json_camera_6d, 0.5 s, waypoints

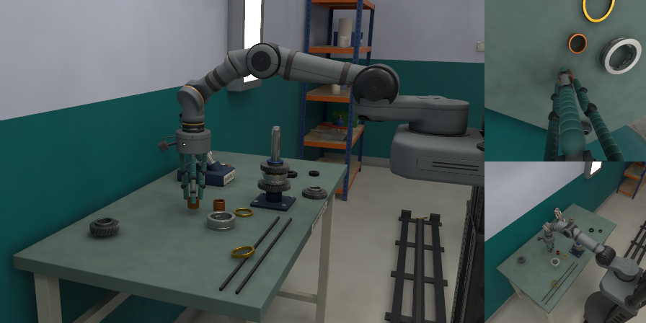R -145 103 1442, -3 97 26, 90 13 -41, 33. Base. Camera 516, 2 -97 -25
{"arm": {"position": [-0.145, 0.103, 1.442], "rotation": [0.429, -0.224, 0.875, 0.903, 0.134, -0.409], "gripper": 0.033}, "base": [0.000, 0.000, 0.000]}

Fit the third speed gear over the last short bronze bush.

{"arm": {"position": [-0.034, -0.049, 1.445], "rotation": [0.429, -0.219, 0.876, 0.903, 0.127, -0.410], "gripper": 0.023}, "base": [0.000, 0.000, 0.000]}
